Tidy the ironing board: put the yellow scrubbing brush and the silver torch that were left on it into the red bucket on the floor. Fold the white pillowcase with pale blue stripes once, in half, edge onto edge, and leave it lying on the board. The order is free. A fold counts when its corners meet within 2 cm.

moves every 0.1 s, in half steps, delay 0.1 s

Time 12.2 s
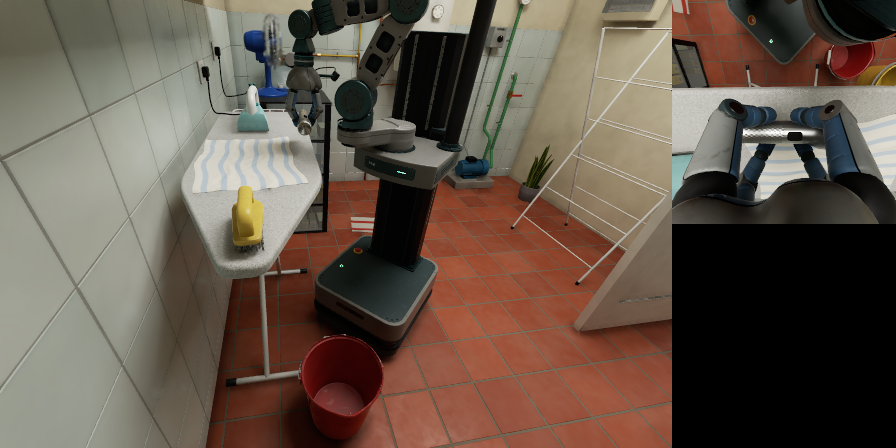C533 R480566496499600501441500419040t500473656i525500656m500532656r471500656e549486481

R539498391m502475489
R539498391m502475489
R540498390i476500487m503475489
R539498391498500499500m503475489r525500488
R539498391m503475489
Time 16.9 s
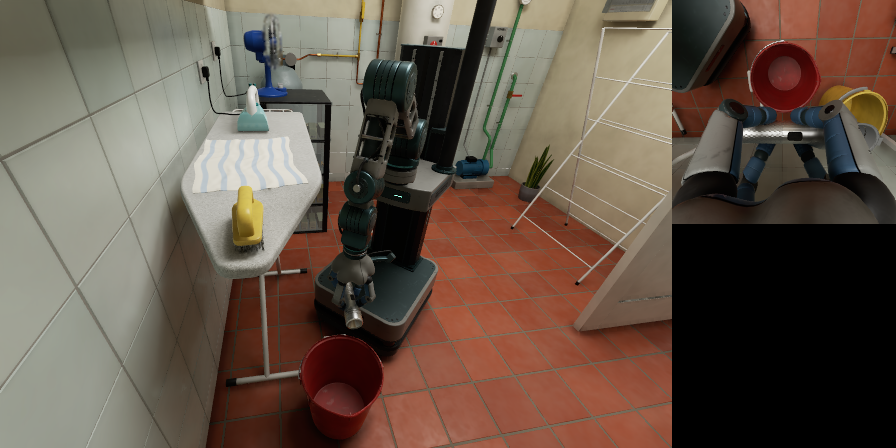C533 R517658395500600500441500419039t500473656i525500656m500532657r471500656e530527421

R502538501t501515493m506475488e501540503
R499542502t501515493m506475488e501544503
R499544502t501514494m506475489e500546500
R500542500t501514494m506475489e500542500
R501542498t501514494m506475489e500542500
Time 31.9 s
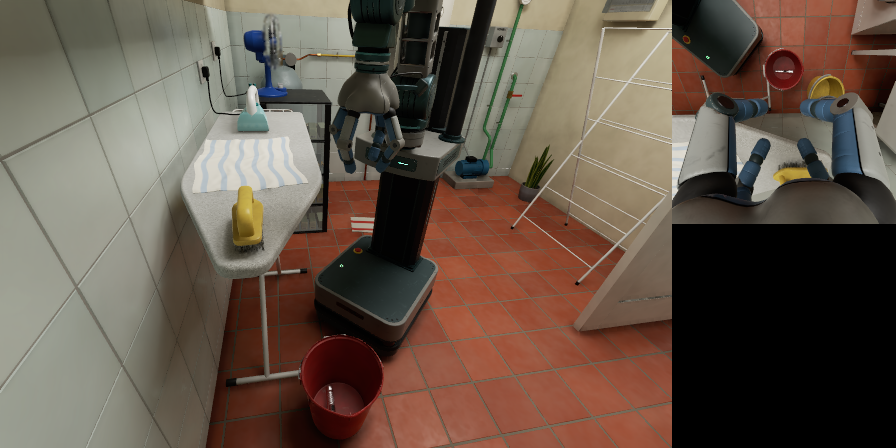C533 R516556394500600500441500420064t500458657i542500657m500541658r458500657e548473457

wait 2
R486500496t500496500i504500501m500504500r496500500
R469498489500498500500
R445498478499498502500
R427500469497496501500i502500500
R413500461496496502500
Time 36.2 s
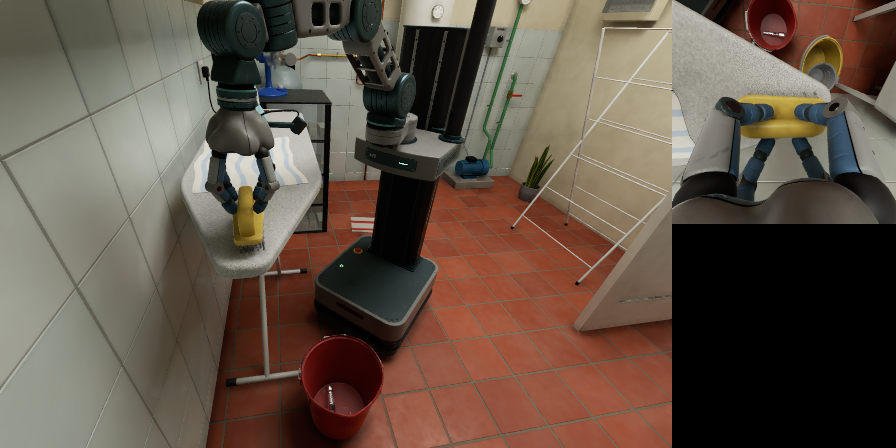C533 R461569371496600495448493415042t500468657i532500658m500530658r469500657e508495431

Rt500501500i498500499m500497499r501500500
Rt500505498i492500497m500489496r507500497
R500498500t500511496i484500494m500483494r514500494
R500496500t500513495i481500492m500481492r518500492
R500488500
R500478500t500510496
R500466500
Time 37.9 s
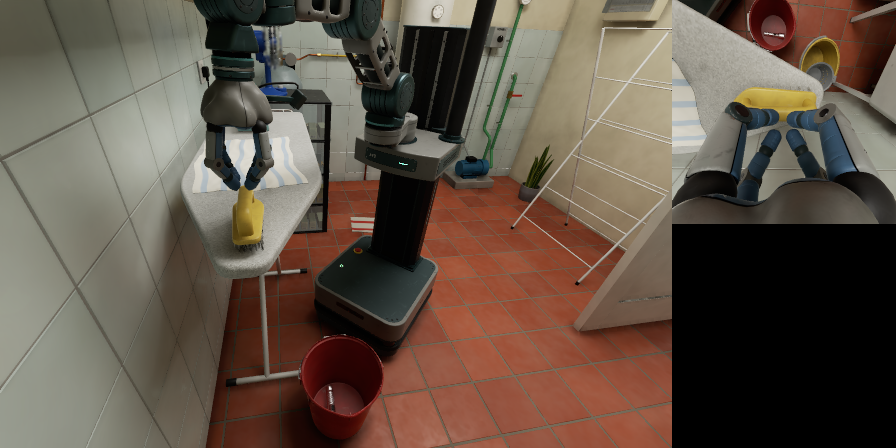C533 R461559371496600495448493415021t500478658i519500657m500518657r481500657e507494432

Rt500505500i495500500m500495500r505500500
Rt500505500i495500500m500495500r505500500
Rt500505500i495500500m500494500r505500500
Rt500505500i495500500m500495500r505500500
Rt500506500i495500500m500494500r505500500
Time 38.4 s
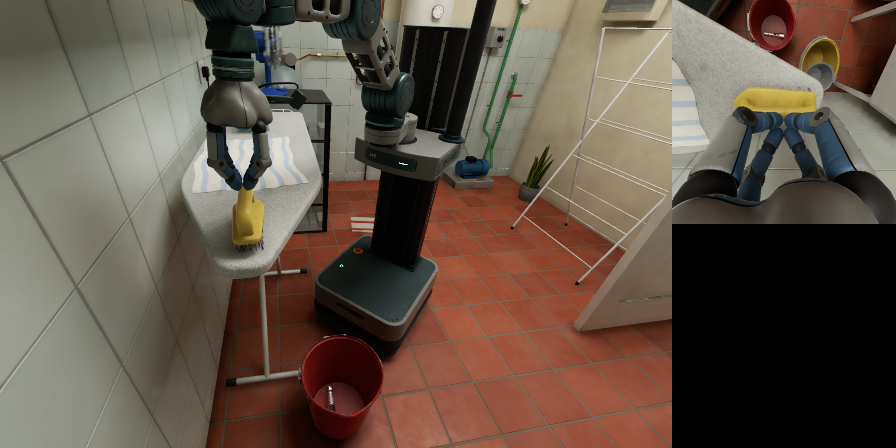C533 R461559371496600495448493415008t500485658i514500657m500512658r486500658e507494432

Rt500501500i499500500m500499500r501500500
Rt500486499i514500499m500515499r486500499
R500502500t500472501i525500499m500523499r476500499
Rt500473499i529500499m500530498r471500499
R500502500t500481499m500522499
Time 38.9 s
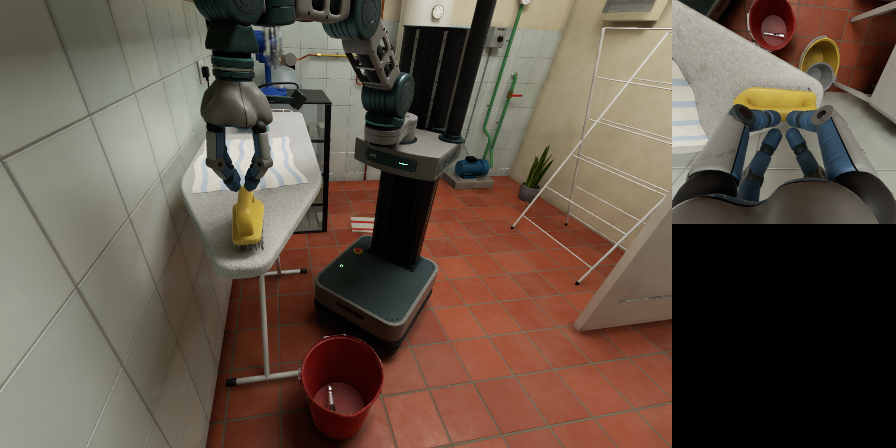C533 R461559371496600495448493415038t500469659i528500658m500526658r473500658e507494432

R500502500
R500504500
hold
R502502501
R502502501
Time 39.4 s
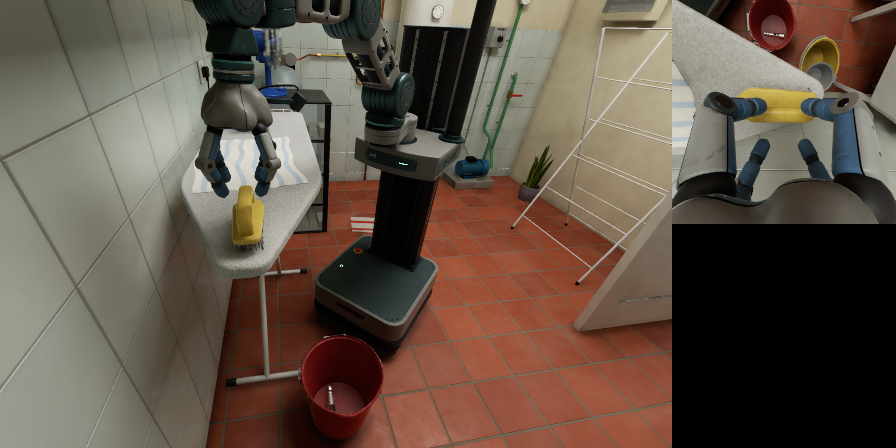C533 R461560371496600495448493415068t500456657i543500657m500543657r457500657e508494432

R500504500
hold
R500502500
R499510502
R499522502
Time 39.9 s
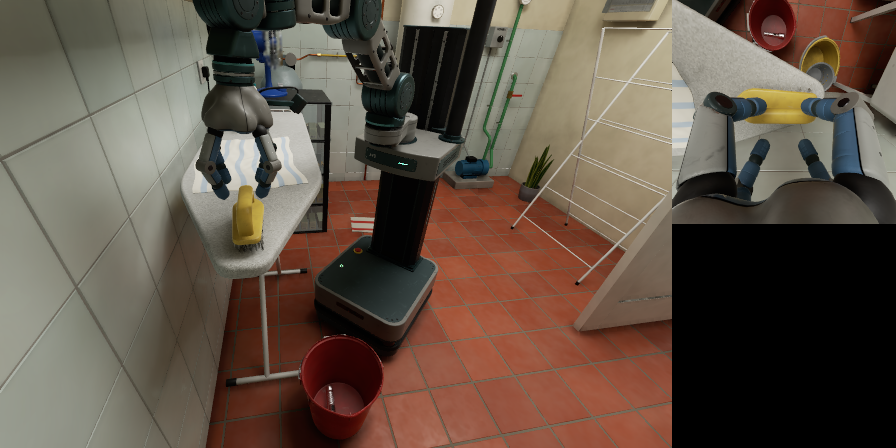C533 R462560371496600495448493415068t500456657i543500657m500543657r457500657e508494432

R500530500
R500532500
R500528500
R500526500
R500516500
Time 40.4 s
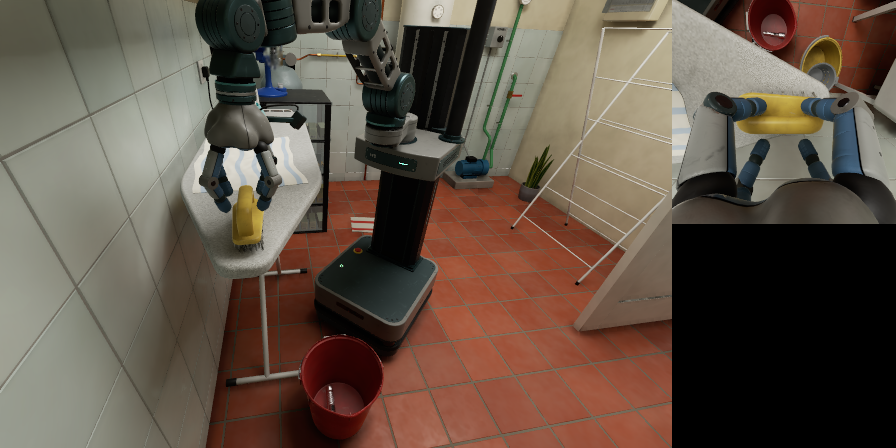C533 R461567371496600495448493415068t500456657i543500657m500543657r457500657e507495431

R500506500
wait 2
Rt500502500i498500500m500498500r502500500
Rt500504500i495500500m500495500r505500500
R500502500t500504500
Rt500504500i495500500m500495500r505500500
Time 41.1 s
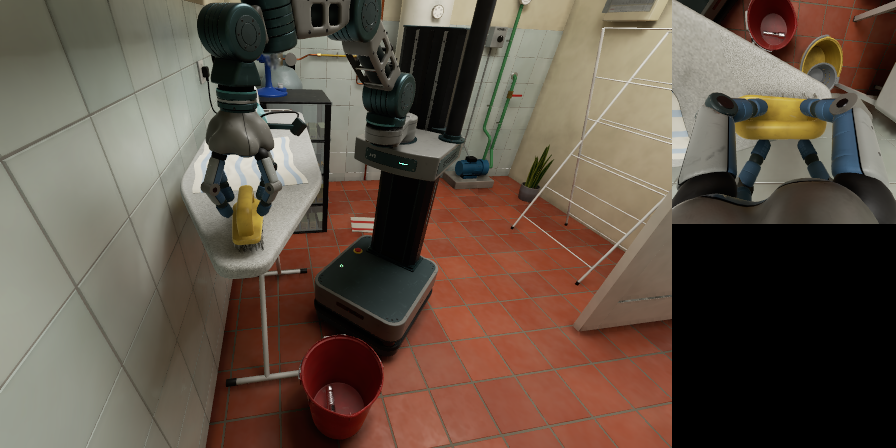C533 R461570371496600495448493415061t500460657i540500657m500540657r460500657e507495431

Rt500504500i495500500m500495500r505500500
Rt500504500m500495500r505500500
Rt500504500i496500500m500495500r505500500
Rt500504500i496500500m500495500r505500500
Rt500504500i496500500m500495500r505500500
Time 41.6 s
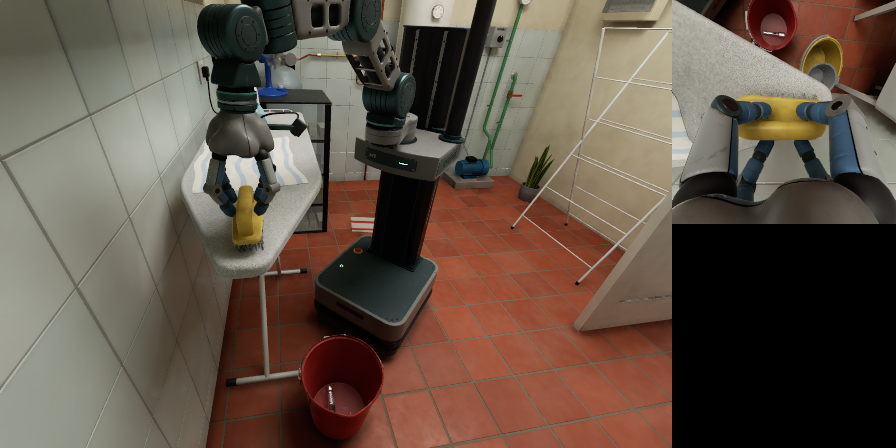C533 R461570371496600495448493415050t500465657i534500657m500534657r467500657e507495431

Rt500504500i496500500m500495500r505500500
Rt500504500i496500500m500495500r505500500
Rt500504500i496500500m500501500r505500500
Rt500499500i500500501r505500500
Rt500504498i493500497m500491497r507500497
Rt500510496i484500493m500482493r515500493
Rt500516493i476500488m500474488r523500488
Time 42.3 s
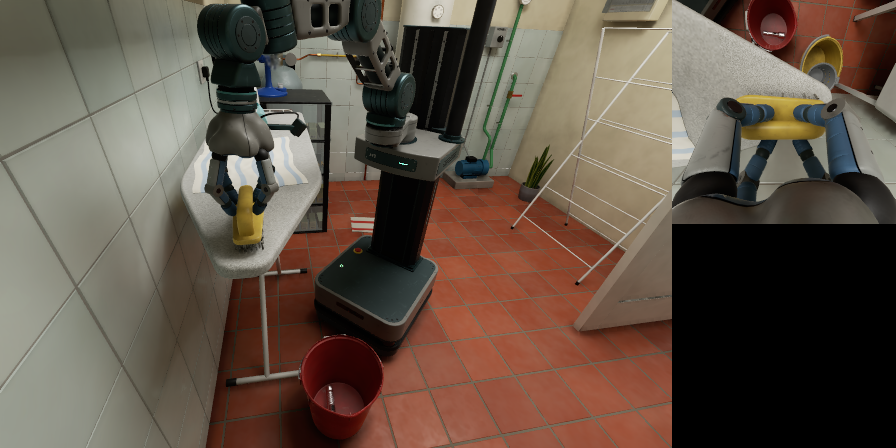C533 R461570371496600495448493415042t500469657i530500658m500530657r473500658e507495431

Ri477500489m500477489
Rt500510496i481500491m500481491
Rt500504500i495500499m500492497r506500498
Rt500498503i501500503m500499501r502500501
Rt500498502i500500501m500498500r503500499
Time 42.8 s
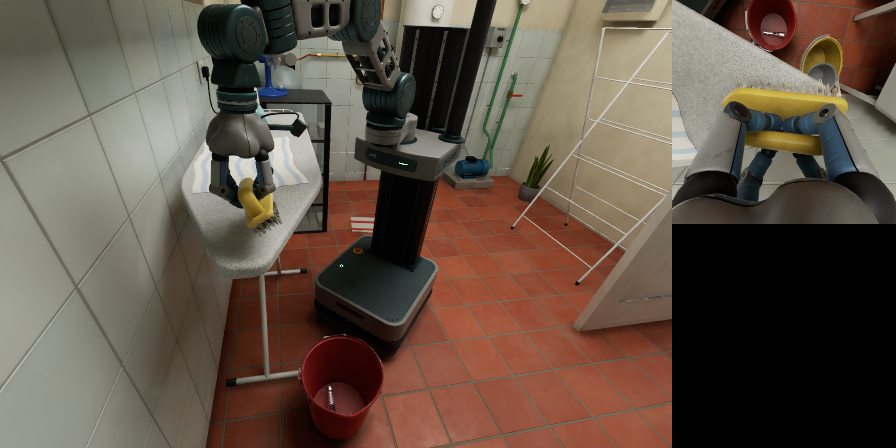C533 R461570371496600495448493415008t500484652i511500650m500511650r489500651e507495431

Rt500501501i497500499m500496499r506500498
Ri495500498
Rm500495499r507500497
R500498500t500503499i495500498m500494498r508500496
Ri494500498
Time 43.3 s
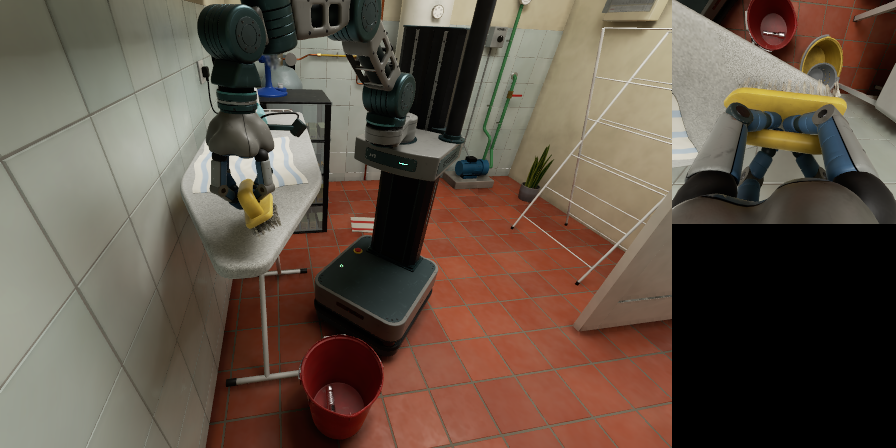C533 R461570371496600495448493415010t500482654i511500651m500511652r489500652e507495431

Ri494500497m500494497r509500495
Rt500502500
Ri494499496r510499495
Ri493499496m500493497r510499495
Ri493499496r510499495
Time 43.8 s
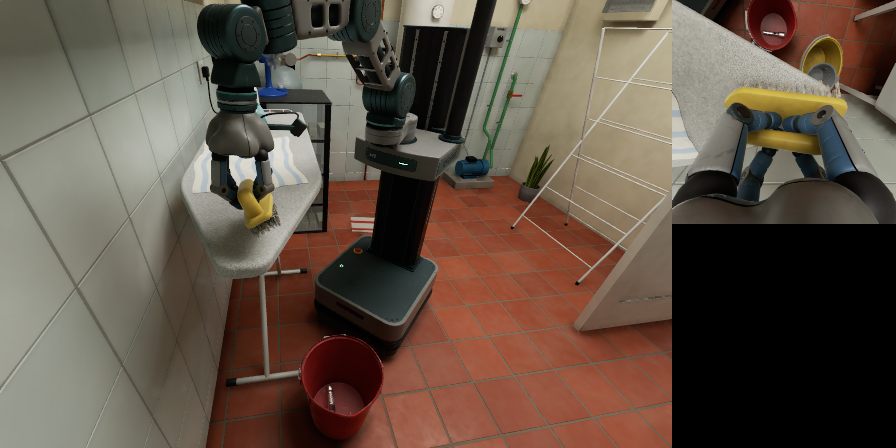C533 R461570371496600495448493415009t500483655i511500652m500511652r489500652e507495431

R500490500t500503499i493499496r511499494
R500478500i492499496r511499494
R501466503i492499496r511499493
R501458503t500504499i492499495m500492496r512499493
R500460500t500505498i489499493m500489494r515499491
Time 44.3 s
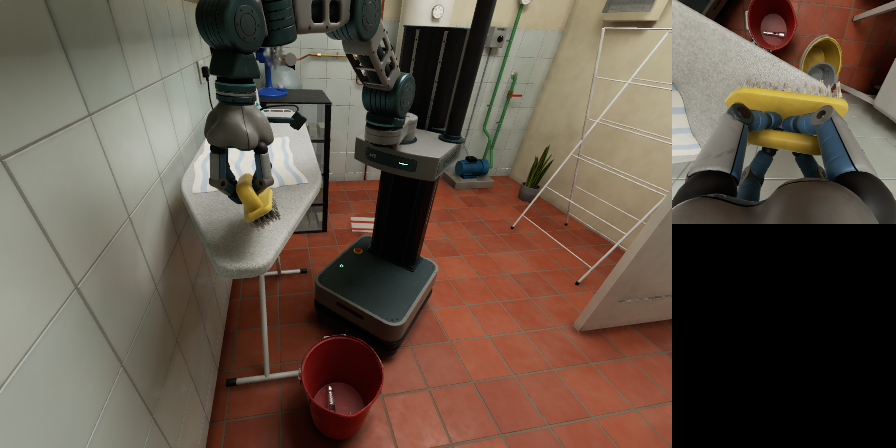C533 R461565371496600495448493415009t500483655i510500652m500511653r490500653e508494432

R500468500t500506498i487499492m500487493r517499490
R500482500t500506497i486499491m500486492r518499488
Ri486499491r518499488
R500498500i487499492r518499488
Rt500505498i487499491r518499488
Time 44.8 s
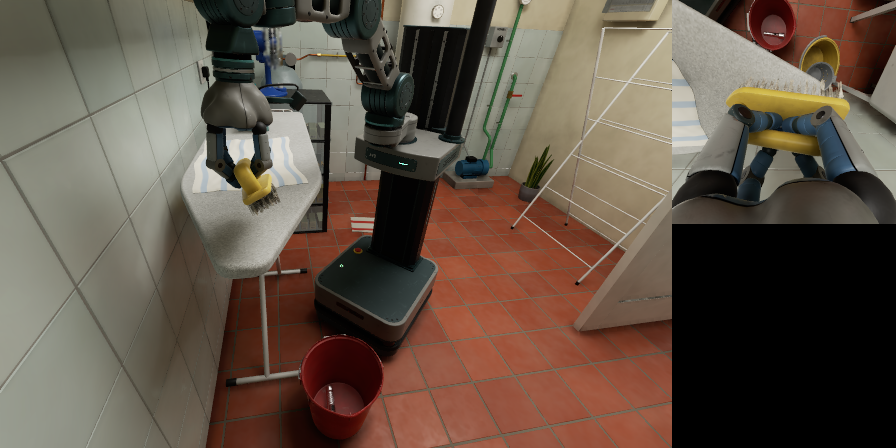C533 R461559371496600495448493415007t500484655i509500651m500510653r490500652e507494432

Ri487499491r518499487
R510500507i486498491r519499487
R524500511i487498491r519498487
R547500519501502498500i487498491r519498487
R571500528i486498491r519498487
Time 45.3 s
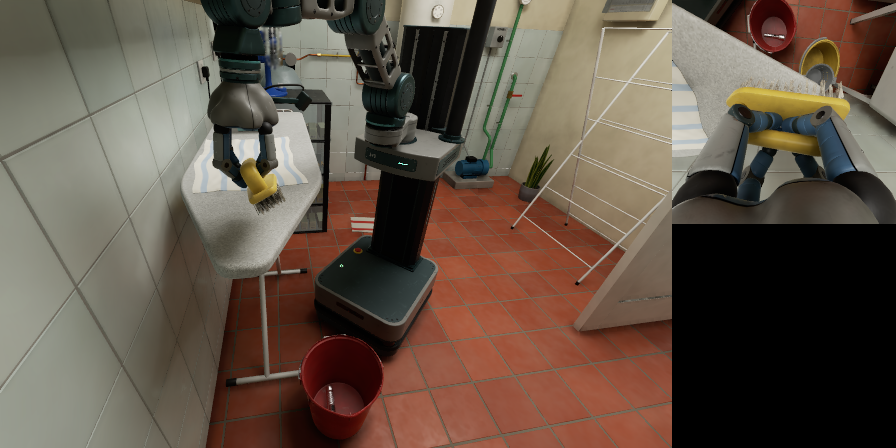C533 R466559373497600495448494415007t500484655i509500651m500510653r491500652e512490434

R588502537504504498500i486498491r519498487
R599502542504506498500i486498491r519498487
R603502544504506498500i487498491r519498487
R603502544504504498500i487498491r519498486
R603502544505504496500i487498491r520498486
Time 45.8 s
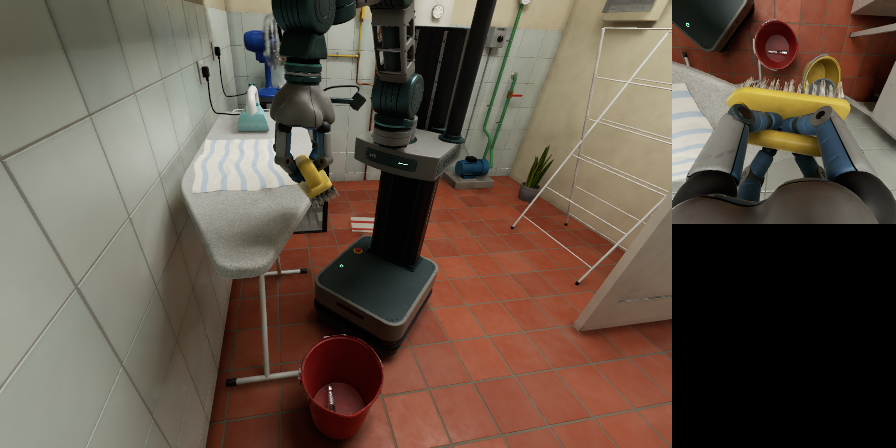C533 R492560384497600497444496417007t500484655i509500651m500510653r491500652e531478445

R603504544505506496500i487498491r520498486
R598518541505506496500i487498491r520498486
R590540538505504496500i487498491r520498486
R563568525i487498491r520498486
R533592512501502498500i487498492r520498486e509508475
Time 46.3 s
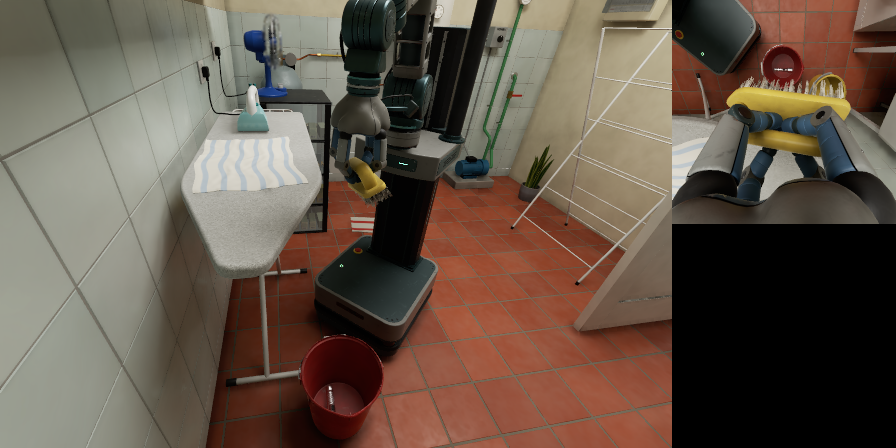C533 R516569394499600500441499419007t500484655i509500651m500510653r491500652e544474453

R511606505i487498492r520498486
R503610502i487498492r520498486
R499610502i487498491r520498486
R499610502t500506498i487498491r520498486
R500610500i487498491r520498486
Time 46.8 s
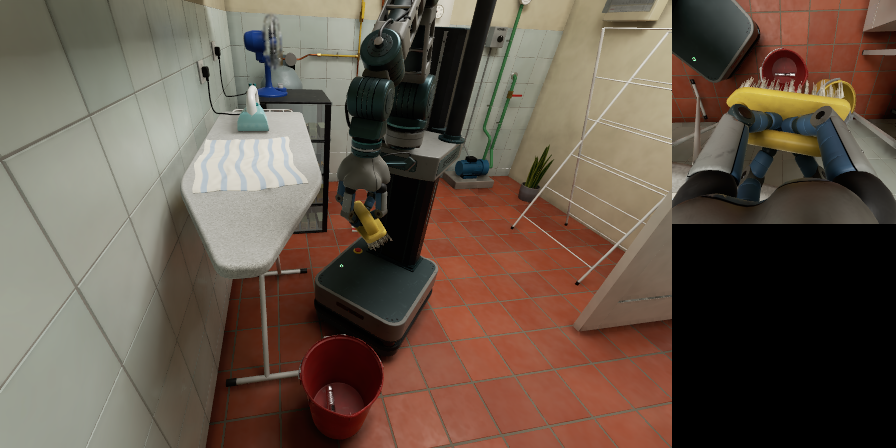C533 R517599395500600500440500420007t500484655i508500651m500510653r491500652e539480438

R498610499i487498491r520498486
R498602499i487498491r520498486
R498588499i487498491r520498486
R498564499i487498491r520498486
R498542499i487498491r520498486
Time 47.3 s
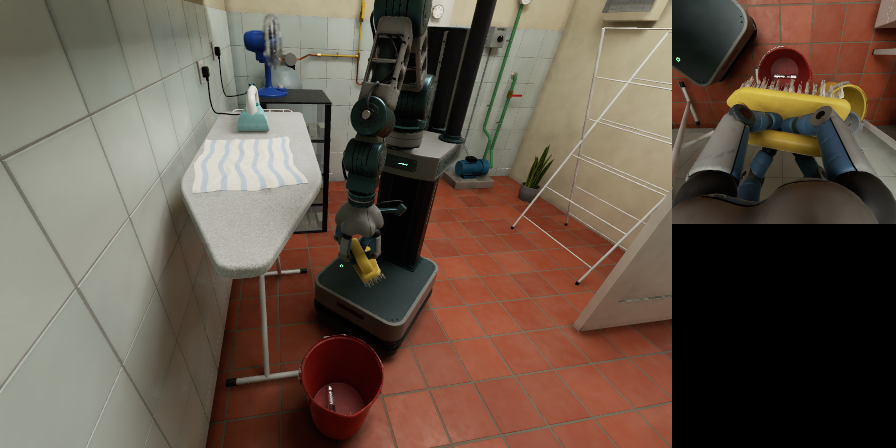C533 R517623395500600501440500420007t500484655i508500651m500510653r491500652e532492425

R500522500i487498491r520498486
Ri487498491r520498486
Ri487498491r520498486
Ri487498491r520498486
Ri487498491r520498486
R500502500i487497491r520498486
R500508500i487497491r520498486e500508500
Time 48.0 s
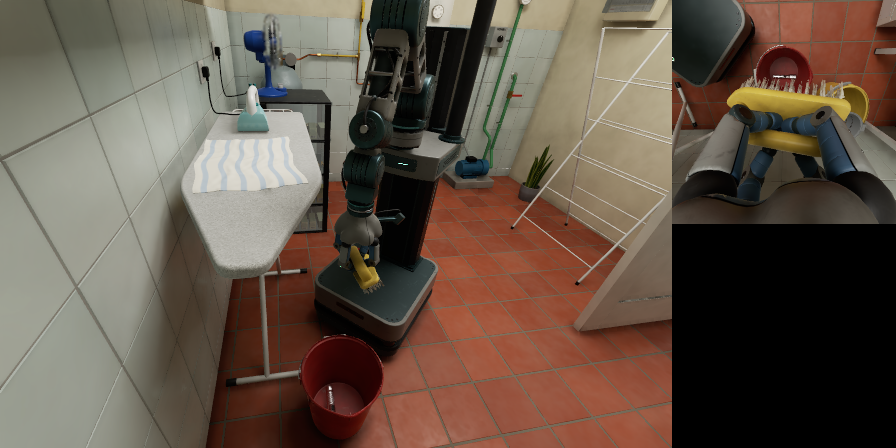C533 R517627395500600500440500420007t500484655i508500650m500511653r491500652e530496422

R500514500i487497491r520498486e502516501
R500522500i487497491r520498486e501524503
R500528500i487497491r520498486e501530503
R497536501t499506497i487497491r520498486e500536500
R500542500t499506497i487497491r520498486e499542497
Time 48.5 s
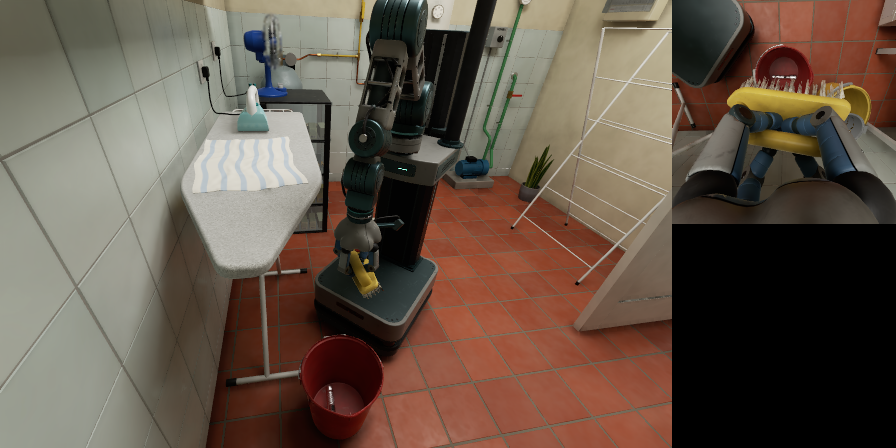C533 R517633395500600500440500420007t500484655i508500650m500511653r491500652e530503422

R500548500t499506497i487497491r520498486e498546496
R499550502t499506497i487497491r520498486e498548496
R499542502i487497492r520498486e498542499
R502540501i487497492r520498486e500540500
R500540500i487497492r520498486e500542500
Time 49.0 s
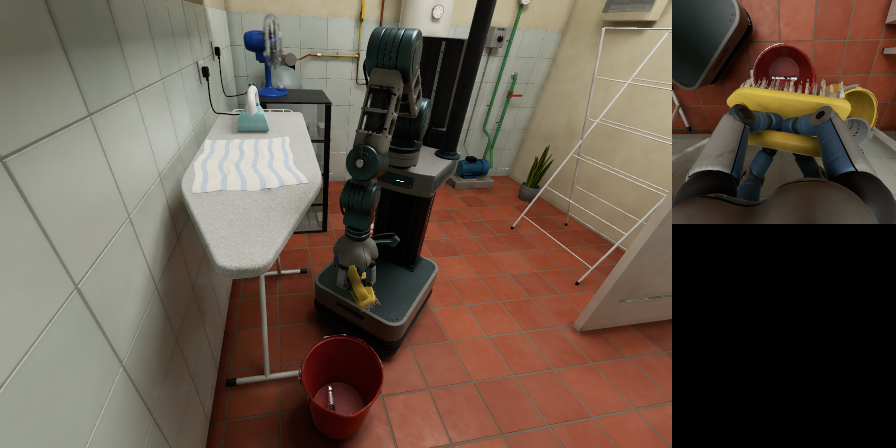C533 R517644395500600500441500420007t500484655i508500650m500511653r491500652e530513421

R500542500i487497491r520498486e500542500
R500538500i487497491r520498486e501540503
R500542500i487497491r520498486e500544500
R500542500i487497491r520498486e500542500
R500540500i487497491r520498486e500540500
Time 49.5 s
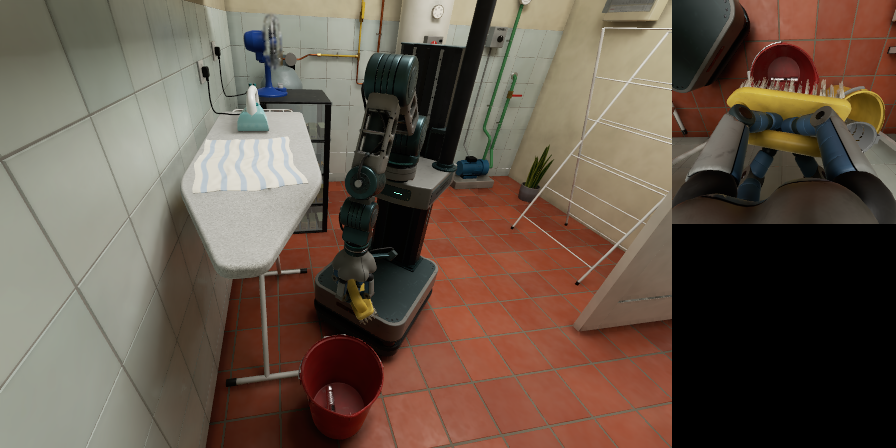C533 R517657395500600500440500420007t500484655i508500650m500511653r491500652e530527421

R500536500i487497491r520498486e499538502
R500540500i487497491r520498486e499542502
R499544502i487497492r520498486e500546500
R500544500i487497492r520498486e500544500
R500540500i487497492r520498486e502542501
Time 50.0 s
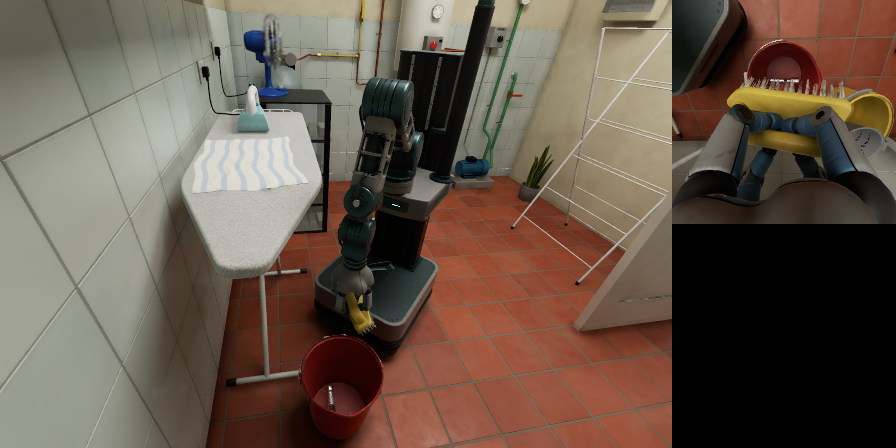C533 R517667395500600500440500420007t500484655i508500650m500511653r491500652e530535421

R500538500i487497491r520498486e501540503
R500540500i487497491r520498486e499542502
R499546502i487497491r520498486e500546500
R500546500t499506497i488497491r520498486e498546499
R501544498t499506497i488497491r520498486e500544500
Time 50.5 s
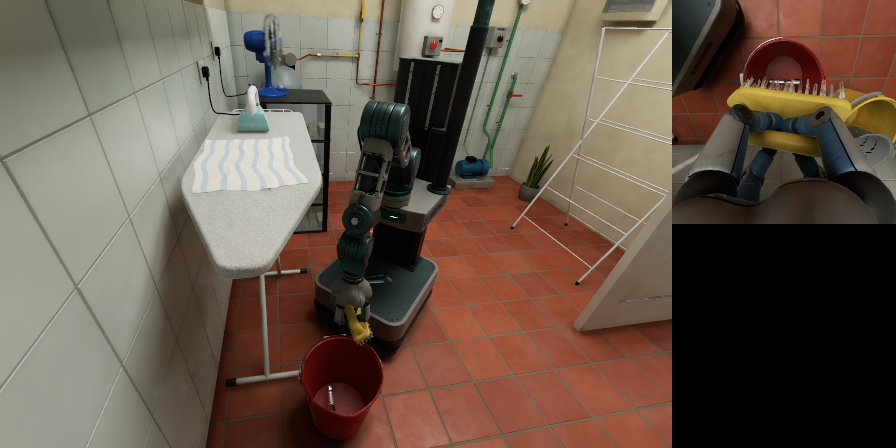C533 R517680395500600500440500420007t500484655i508500650m500511653r491500652e530550421

R499544502i488497492r520498486e500544500
R502540501i488497492r520498486e500540500
R500540500i488497492r520498486e500540500
R500540500i488497492r520498486e500542500
R500540500i488497492r520498486e500540500
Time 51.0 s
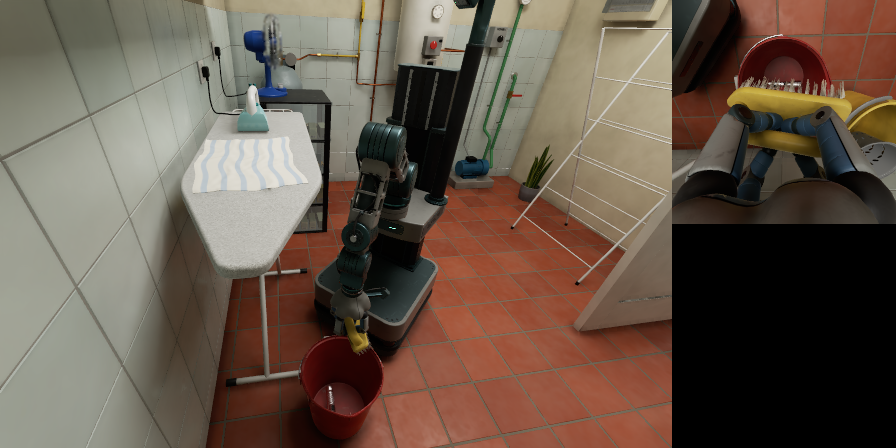C533 R517691395500600500440500420007t500484655i508500650m500511653r491500652e530561421

R500534500i488497492r520498486e501536503
R500538500i488497492r520498486e499540502
R500544500i488497492r520498486e500544500
R499542502i488497492r520498486e500544500
R500538500i488497492r520498486e502540501
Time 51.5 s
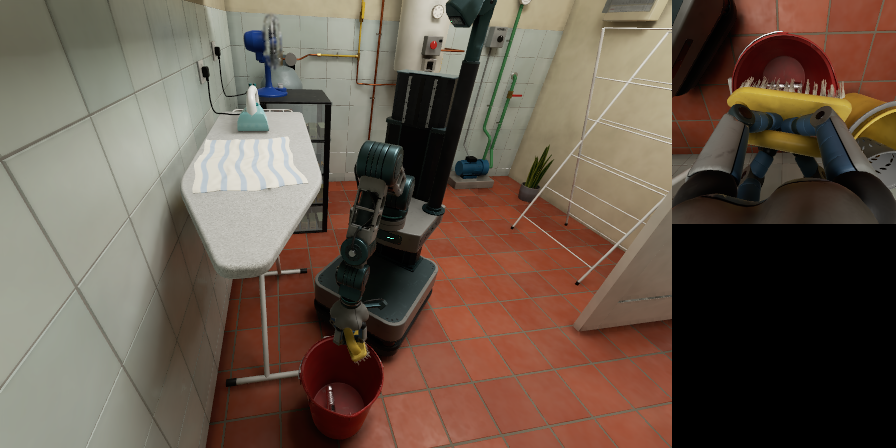C533 R517702395500600500440500420007t500484655i508500650m500511653r491500652e530572421

R500538500i488497492r520498486e500540500
R500538500i488497492r520498486e500538500
R500532500i488497492r520498486e501534503
R500526500i488497492r520498486e503530507
R500518500i488497492r520499486e503522507
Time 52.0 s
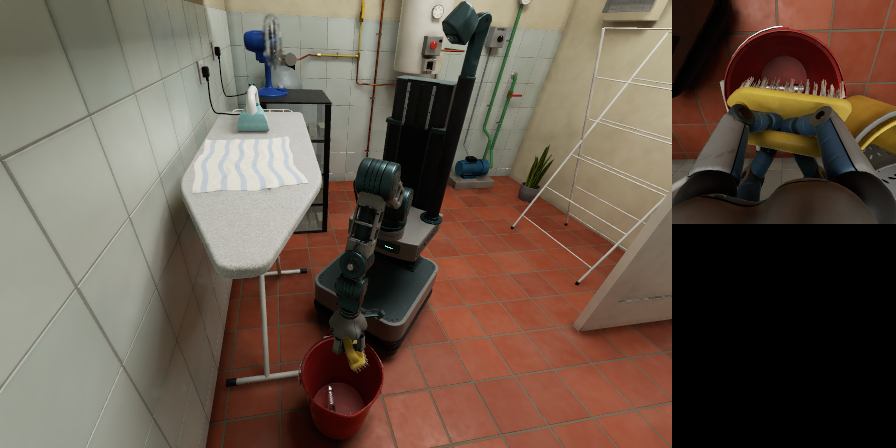C533 R517712394500600500440500420007t500484655i508500650m500511653r491500652e530581421

R500510500i488497492r520499486
R500502500i488497492r520499486
Ri488497492r520499486
Ri488497492r520499486
Ri488497492r520499486
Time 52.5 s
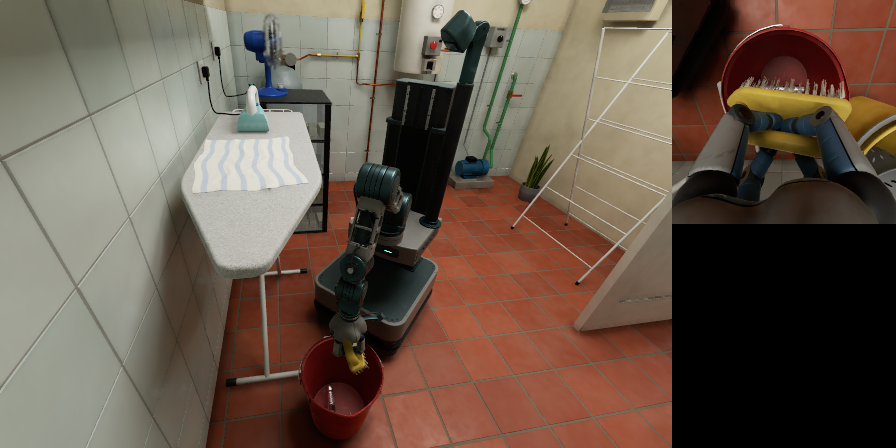C533 R517714395500600500440500420007t500484655i508500650m500511653r491500652e530583422

Ri488497492r520499486
R500506500i488496492r520499486
R500522500i488496492r520499486
R500544500i488496492r520499486
R500570500i488496492r520499486
R500590500i488496492r520499486
R500604500i488496492r520499486
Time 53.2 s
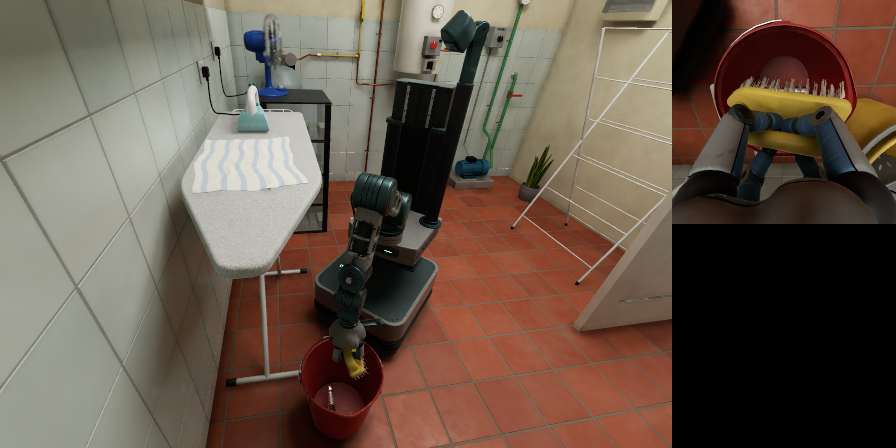C533 R517723394500600500440500420007t500484655i508500650m500511653r491500652e528590417

R500608500i488496492r520499486
R500612500i488496492r520499486
R500610500i488496492r520499486
R500602500i488496492r520499486
R500596500i488496492r520499486
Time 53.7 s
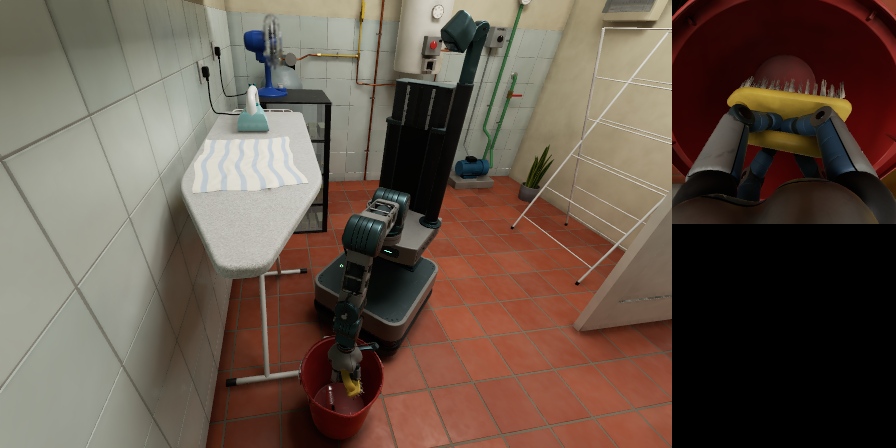C533 R517752394500600501441501420007t500484655i508500650m500511653r491500652e524616408

R502592501i488496492r520499486
R499588502i488496492r520499486
R500582500i488496492r520499486
R500572500i488496492r520499486
R500554500i488496492r520499486
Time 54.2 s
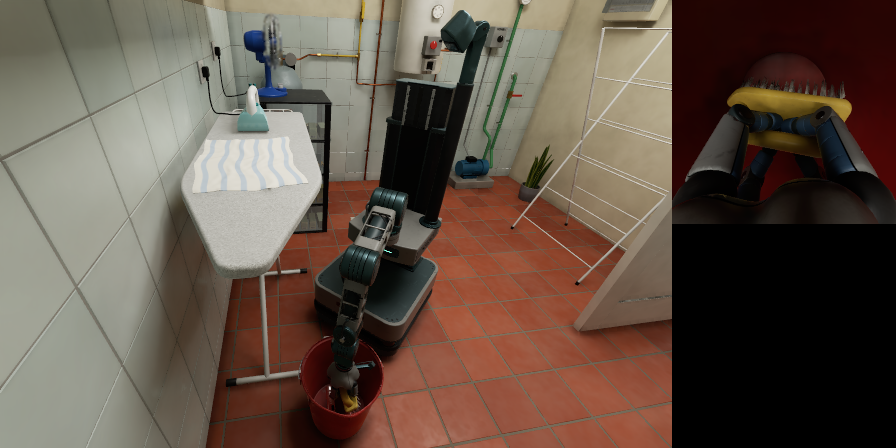C533 R517779395500600501440500420007t500484655i508500650m500511653r491500652e524645410

R500538500i488496492r520499486
R500532500i488496492r520499486
R500530500i488496492r520499486
R500530500i488496492r520499486
R499524497i488496492r520499486
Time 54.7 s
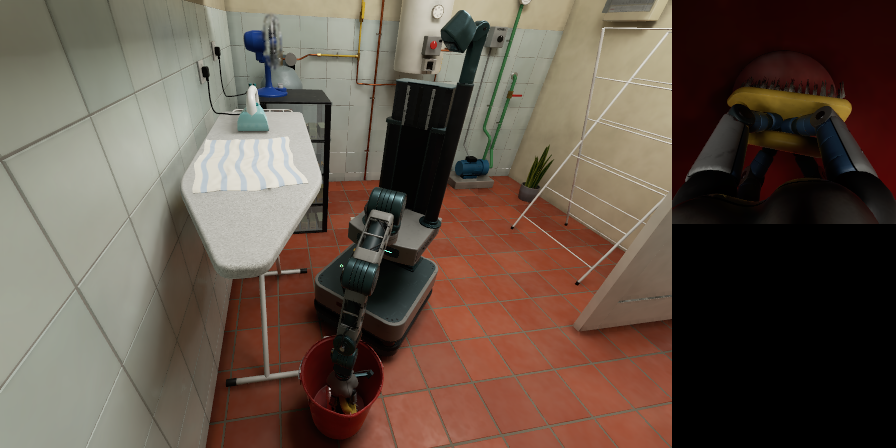C533 R517788395500600500440500420007t500484655i508500650m500511653r491500652e525654414

R500512500i488496492r520499486
Rt499506498i488496492m500485491r520499486
Rt499505498i488496492r520499486
Rt499505498i487496492r520499486
Rt500503499i492498496m500490495r512499493
R503500499t500501500i499500499m500498499r502500499
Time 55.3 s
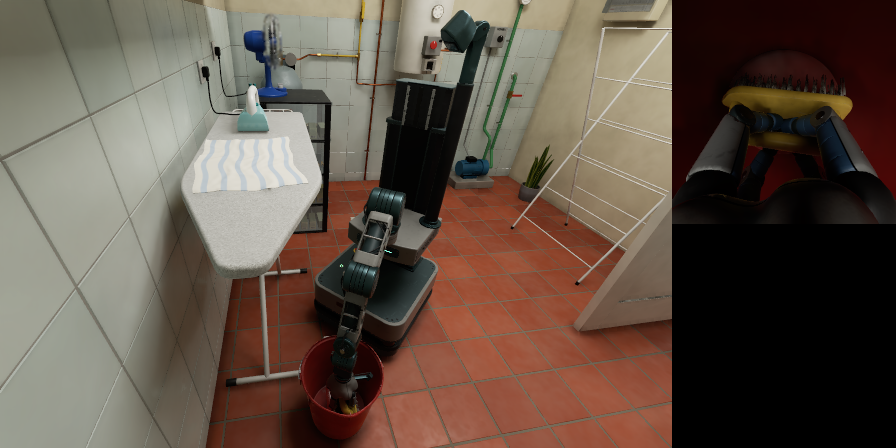C533 R517792395500600500441500420006t500486655i508500650m500511654r492500652e526658415

Rt500498500i502500500m500502500r498500500
R504502501t500496500i504500500m500503500r496500500
Rt500491500i510500502m500509500r490500501
R504500501t500477501i529500505m500523502r472500503
Rt500467501i543500505m500531503r462500504
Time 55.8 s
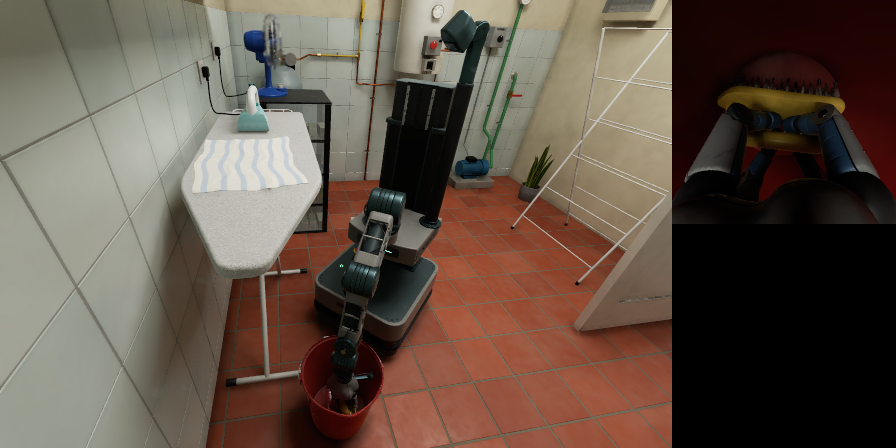C533 R518792395500600500440500420021t500478655i515500652m500518655r484500653e527658415

R503500499t500476501i539500503m500529502r472500503
R502502501t500490501m500516501r486500502
R503502502t500500501i503500501m500506500
R504500501i494500501
R504500501i492500501
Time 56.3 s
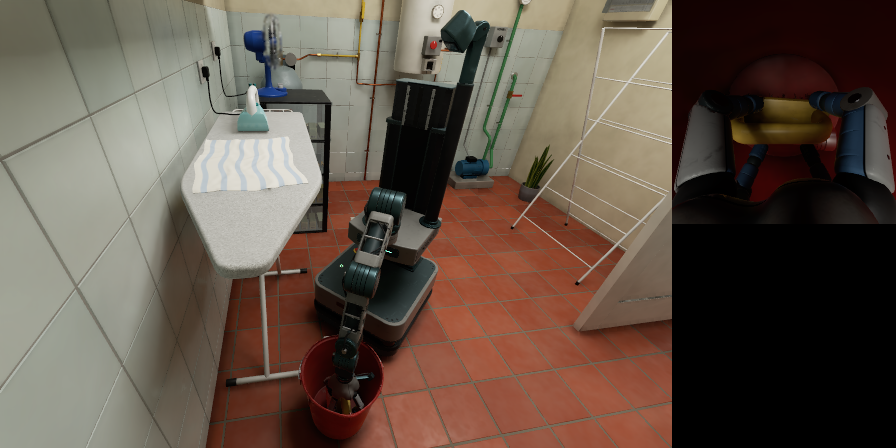C533 R519792395500600500440500420076t500452657i554500657m500548657r453500657e527658415

hold
R503502499
R503502499
R504502501
R503494502
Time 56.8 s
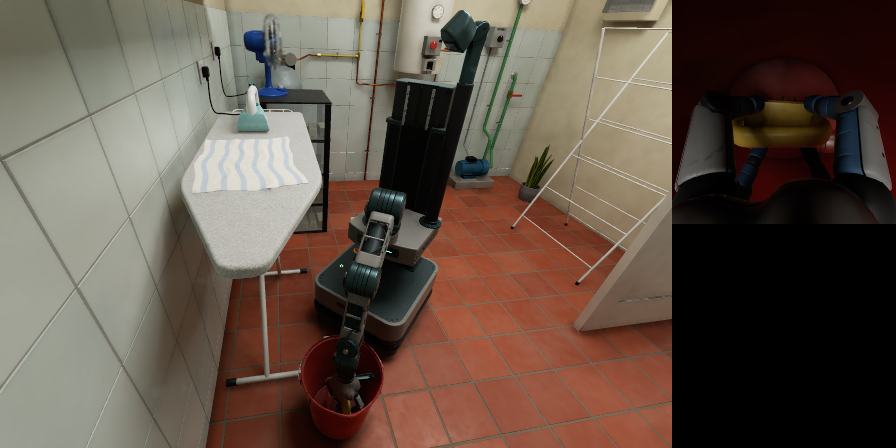C533 R520793395500600500441500420076t500453657i548500657m500548657r453500658e528659415

R502478501
R500462500
R500452500
R500448500
R498446499
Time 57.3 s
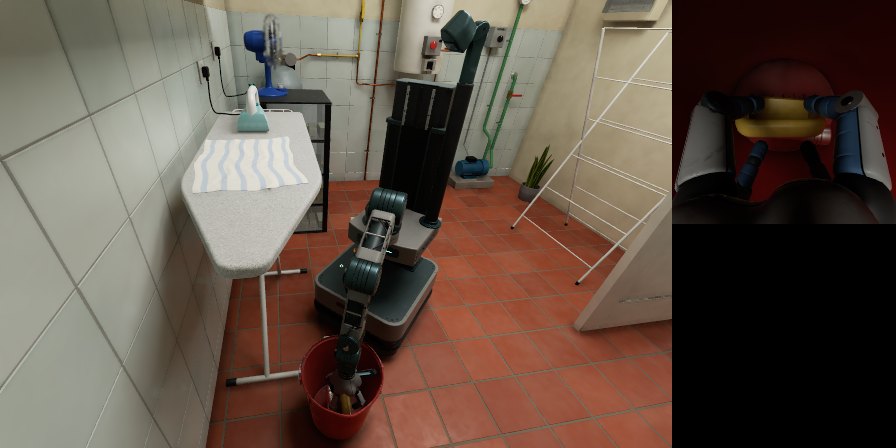C533 R520784395500600499440499420076t500453657i548500657m500548657r453500658e526647410

R498442499
R496430499
R494414498
R491400499
R491394499
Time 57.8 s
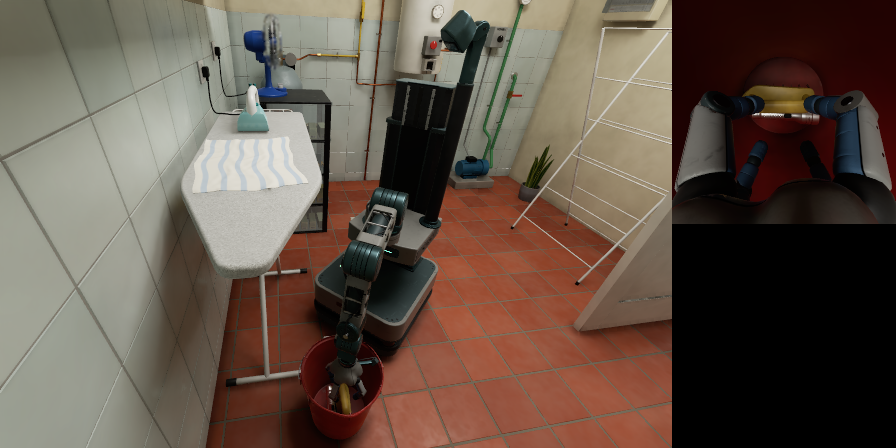C533 R519765395500600499441499420076t500453657i548500657m500548657r453500658e524626407

R488390499
R490390501
R491390499
R494390498
R494390498
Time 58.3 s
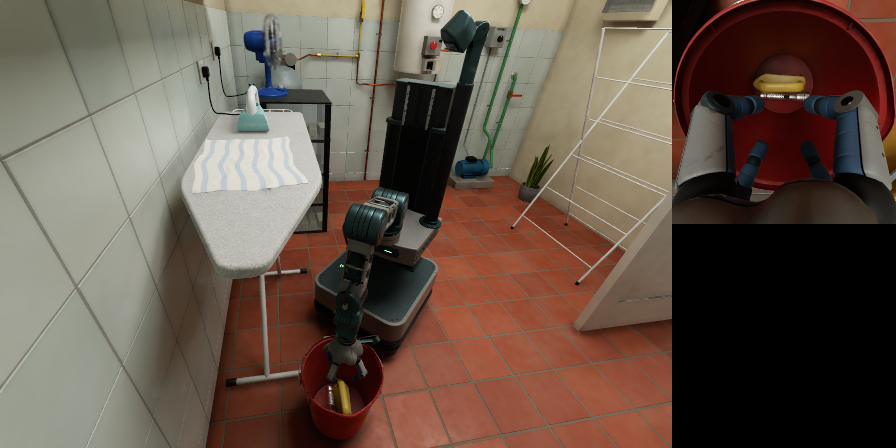C533 R517738395500600499441499420076t500453657i548500657m500548657r453500658e524603411

R496390499
R497390501e531418554
R498390499
R501390498
R498390499
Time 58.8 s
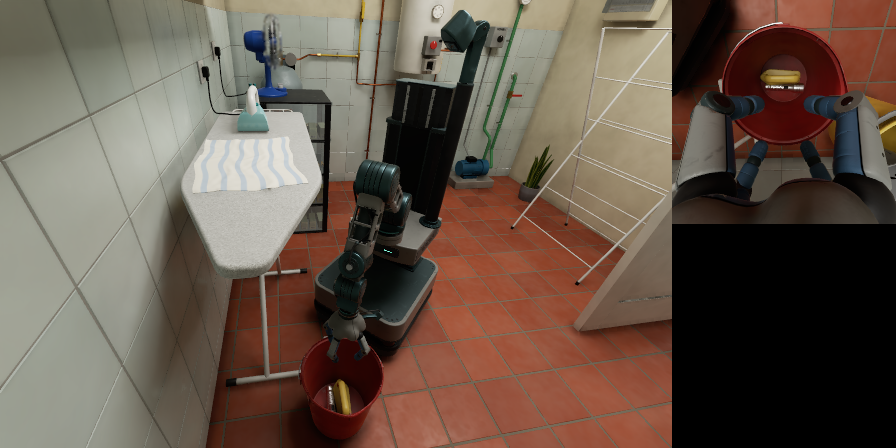C533 R516706394500600499441499420076t500453657i548500657m500548657r453500658e533575428

R498390499
R498390499
R498388499
R498388499
R498390499
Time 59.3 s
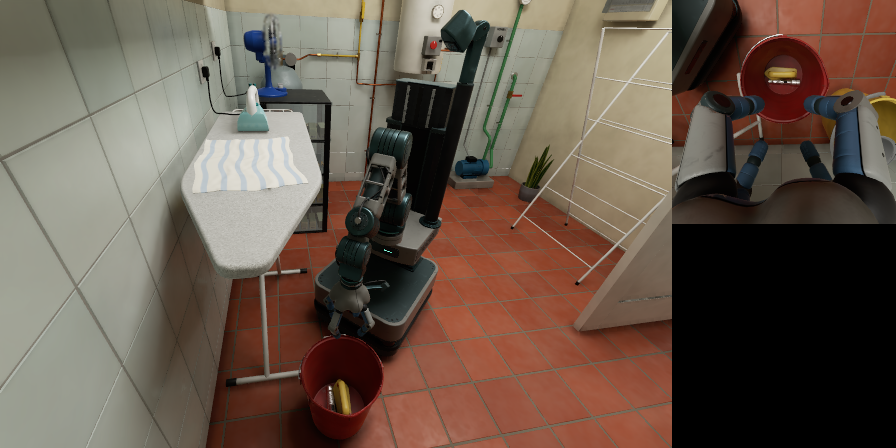C533 R516676395500600499440499420076t500453657i548500657m500548657r453500658e541563446

R499390497
R499388497
R498394499
R498408499
R498428499
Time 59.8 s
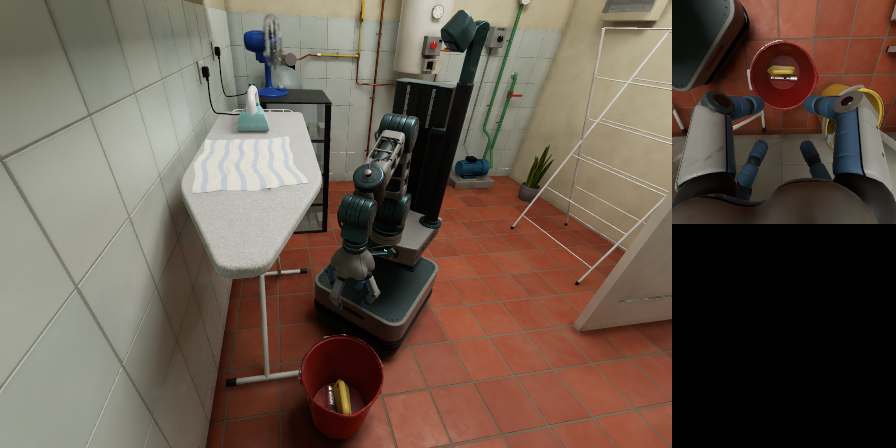C533 R516648395500600499440499420076t500453657i548500657m500548657r453500658e546559457

R498452499
R499472497
hold
hold
hold
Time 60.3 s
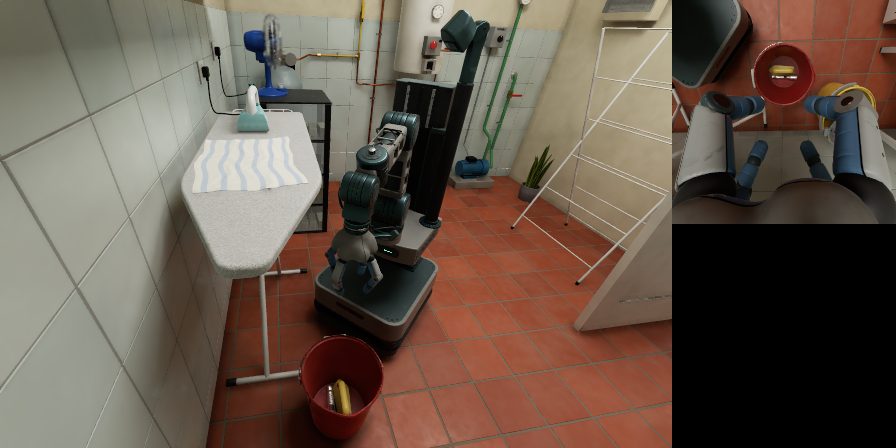C533 R516639394500600500440500420076t500453657i548500657m500548657r453500658e547559458

hold
R499498502
R499494502
R500486500e504488498
R500476500e502476497
R500468500e501466498
